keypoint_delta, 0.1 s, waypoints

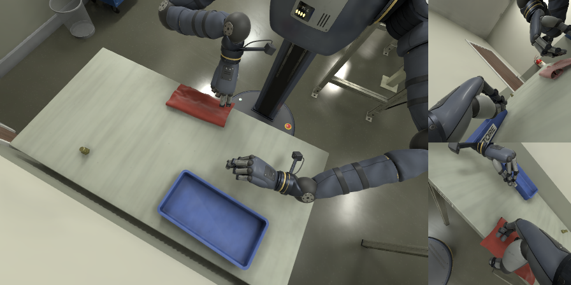R 77 605 414, 5 98 20, -25 20 -95, 46, tips 15 17 125, 24 79 126, 6 77 125, -10 40 65, -21 39 59. L 79 605 161, -81 56 17, 50 82 -28, 0, tips 15 -43 125, 24 -50 125, 6 -49 125, -10 -41 62, -22 -40 56. Camera 1536, 4 93 36, 100 -5 0

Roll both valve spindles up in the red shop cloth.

R469489500506507484490498477t500496500i500502500m500503500r500500501l500500501 L499500501t500494498i499501499m500502499r500500500l500500500
